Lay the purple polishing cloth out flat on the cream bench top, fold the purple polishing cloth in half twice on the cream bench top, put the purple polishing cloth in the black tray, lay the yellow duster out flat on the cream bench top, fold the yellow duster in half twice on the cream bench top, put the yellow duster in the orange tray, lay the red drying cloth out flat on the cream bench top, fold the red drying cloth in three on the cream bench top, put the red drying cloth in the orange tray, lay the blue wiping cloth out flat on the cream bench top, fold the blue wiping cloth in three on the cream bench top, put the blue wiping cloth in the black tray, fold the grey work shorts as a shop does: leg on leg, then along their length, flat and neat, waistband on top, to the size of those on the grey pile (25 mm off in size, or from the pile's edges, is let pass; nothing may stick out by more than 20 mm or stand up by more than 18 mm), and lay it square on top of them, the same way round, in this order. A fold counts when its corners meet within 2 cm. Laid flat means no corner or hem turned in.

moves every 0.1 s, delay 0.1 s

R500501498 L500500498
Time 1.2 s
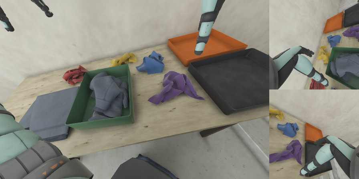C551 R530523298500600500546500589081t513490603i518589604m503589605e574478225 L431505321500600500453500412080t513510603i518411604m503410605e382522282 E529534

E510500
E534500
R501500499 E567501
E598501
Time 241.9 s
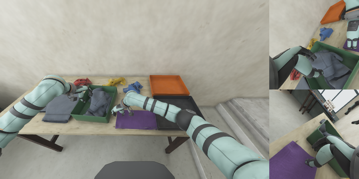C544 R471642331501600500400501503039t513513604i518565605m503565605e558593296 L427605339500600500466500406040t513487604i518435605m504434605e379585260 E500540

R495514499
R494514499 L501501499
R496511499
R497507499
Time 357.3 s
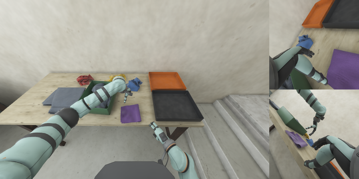C544 R528641305474579556466439571048t513509604i518570605m503570605e566621194 L486631362494599484467483407080t512508604i517414605m503414605e426590296 E500540

L497504491505505497500t500488500i500513500m500512500
L496506486507508495500t500490500i500510500m500512500
L496508482508511493500t500492499i500509499m500511500e473512483
L496509481509512493500t500497500i500504500m500505500
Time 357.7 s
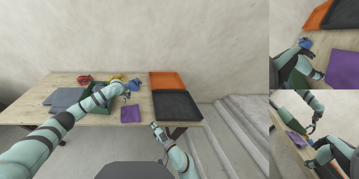C544 R528641305474579556466439571048t513509604i518570605m503570605e566621194 L485632358498600491460491409057t513496605i517427606m503425605e420593292 E500540

L495509480509512493500t500496500i500503500m500504500
L495509480509512492500t500498500m500501500
L496510481509512492500t500494500i500504500m500502500
L496510481509512492500t500498500i500501500
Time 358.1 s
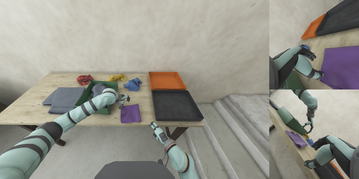C544 R528640305474579556466439571048t513509604i518570605m503570605e566620194 L483635350509599505444509418047t513491605i517432605m504431605e409599283 E500540

L495510481509511492500t500496500i500503500m500502500
L495510481510511493500t500501500i501499500m500500499
L496510481510512493500t500501500
L496510481509512492500m500499500
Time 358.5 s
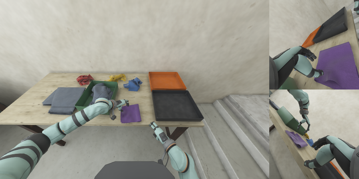C544 R528640305474579556466439571048t513509604i518570605m503570605e566621194 L482638342521596517432527432042t513488605i517434606m504433605e400602272 E500540

L496510483508511493500i500499500
L496512488506507495500
L497515493
L499517496500501499500
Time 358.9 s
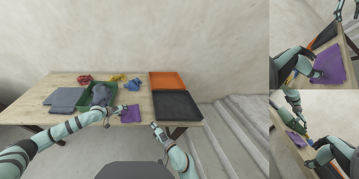C544 R528640305474579556466439571048t513509604i518570605m503570605e566620194 L480641335534591525426542447044t513489605i518432606m504432605e393600267 E500540

L500516497
L499513498
L499510498
L500508499
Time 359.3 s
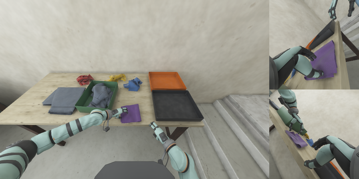C544 R528640305474579556466439571048t513509604i518570605m503570605e566620194 L480647334535590525426543448044t513489605i518432606m504432605e393600266 E500540

L500506500
hold
hold
hold
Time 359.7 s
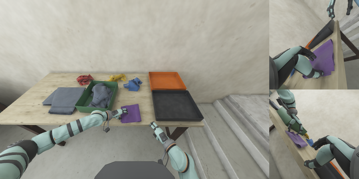C544 R528640305474579556466439571048t513509604i518570605m503570605e566620194 L480649334535591525426543448044t513489605i518432606m504432605e393601267 E500540

hold
hold
hold
L501503500
Lt500500499
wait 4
L502502499t500501501
L504503499
L505502499
